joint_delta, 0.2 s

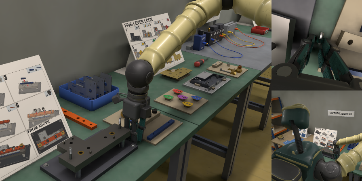R joints 103 29 60 114 89 64 -93, 639 -25 19, 3 0 -100, -7 -100 0, 20. Torso joints 629. Camera 186 718 594, 47 -77 -42, -84 -54 5

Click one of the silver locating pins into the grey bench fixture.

R500501500501499500500480
